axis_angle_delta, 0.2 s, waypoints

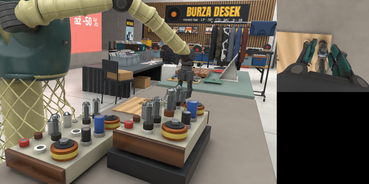R 882 164 82, 0 0 -100, 93 -37 0, 46. Base. Camera 941 -1129 409, -25 94 -25, 96 27 4

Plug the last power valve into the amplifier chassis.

position: 0.0 0.1 0.0; gripper: 0.6
base: 0.0 0.0 0.0
